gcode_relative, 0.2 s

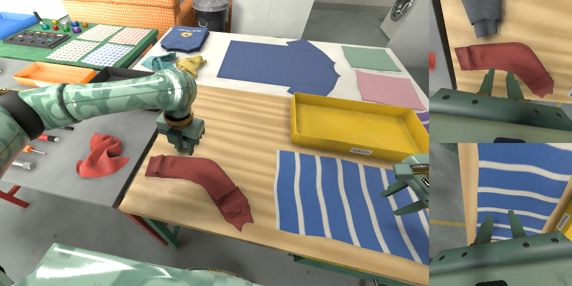R 354 -375 982, 0 0 -100, 95 31 0, 33. L 426 152 969, 1 2 -100, -17 -98 -2, 25. Base. Head 10 52. Camera 127 13 1405, 61 11 -79, 17 -99 0

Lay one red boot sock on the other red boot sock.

T2 G91 G1 X-19.4 Y-31.0 Z-6.6 A1.0 B0.1 C-5.3 S25.5
